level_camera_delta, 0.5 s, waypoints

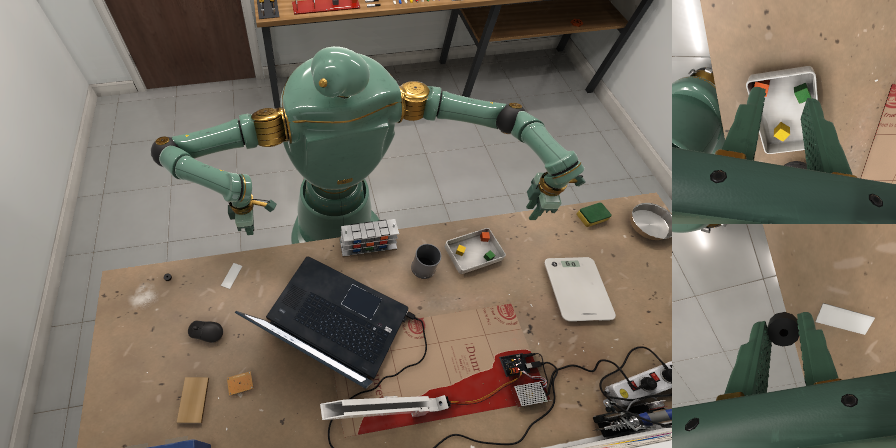R -269 1113 679, -1 100 1, 15 1 -99, 23. L 603 1056 703, 0 100 0, -5 0 -100, 31. Base. Camera 2036, 0 85 53, 100 0 0

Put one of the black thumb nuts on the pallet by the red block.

R619493478500428498477 L500500500500500500500 B500500500
